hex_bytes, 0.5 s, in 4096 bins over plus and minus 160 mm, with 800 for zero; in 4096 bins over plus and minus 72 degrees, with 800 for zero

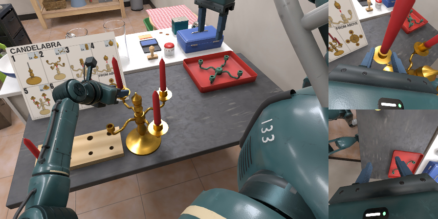R 135 282 620, 0 100 0, -60 0 80, 65. L -169 442 534, 37 57 73, 89 1 -45, 46. Base. Camera 635, -2 71 70, 100 3 0

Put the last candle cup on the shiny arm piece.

80080080080080080067F71E7FE621800800800944800800800
